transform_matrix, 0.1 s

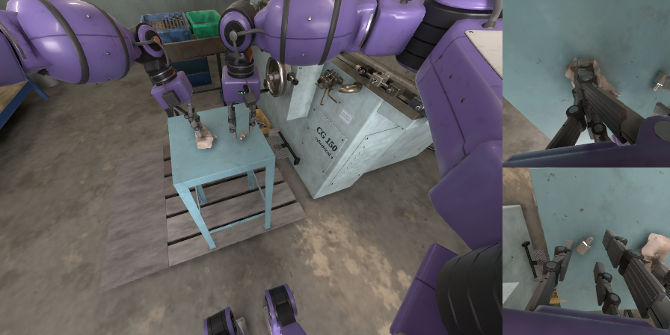R 614 -134 847, 1 1 -100, 26 97 2, 40. L 692 3 814, -18 -25 -95, -11 -96 27, 0. Camera 209 -24 1201, 55 -19 -81, -33 -95 0
right matrix: -0.966 0.258 0.015 0.614 0.258 0.966 0.014 -0.134 -0.010 0.017 -1.000 0.847; gripper: 0.040
left matrix: 0.978 -0.110 -0.177 0.692 -0.152 -0.957 -0.248 0.003 -0.142 0.269 -0.953 0.814; gripper: 0.000

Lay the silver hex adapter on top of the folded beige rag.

right matrix: -0.966 0.259 -0.003 0.610 0.259 0.966 0.008 -0.135 0.005 0.006 -1.000 0.839
left matrix: 0.978 -0.109 -0.177 0.692 -0.152 -0.957 -0.248 0.003 -0.142 0.269 -0.953 0.814
